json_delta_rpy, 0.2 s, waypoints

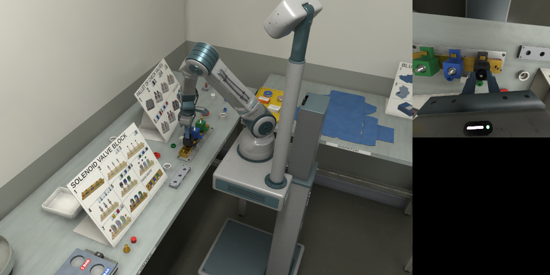R 405 -22 105, 0 0 -100, -20 98 0, 25. Base. Camera -262 1230 1148, 33 -73 -60, -91 -42 1

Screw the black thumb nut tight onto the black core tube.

{"arm": {"position": {"x": -0.7, "y": 0.8, "z": -1.1}, "rotation": {"roll": 0.0, "pitch": 0.0, "yaw": -17.5}, "grip": 0.36}}
